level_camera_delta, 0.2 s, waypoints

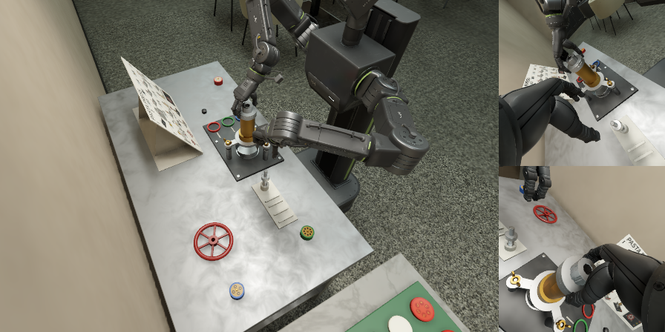R -12 691 767, 2 100 -1, -79 1 -61, 57, tips 12 4 105, 19 76 105, 4 73 105, -9 36 47, -18 35 43. L 57 667 575, 0 100 0, 47 0 -88, 66, tips 12 0 105, 20 -79 106, 5 -79 106, -8 -34 56, -18 -33 50. Base. Camera 916, 0 80 60, 100 0 0

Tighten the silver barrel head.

R501501498500527501485t504523498i499489500m501492499r500499499l500500500 L500500500500500500501t500500500i500500500m500500500r500500500l500500500 B500500500
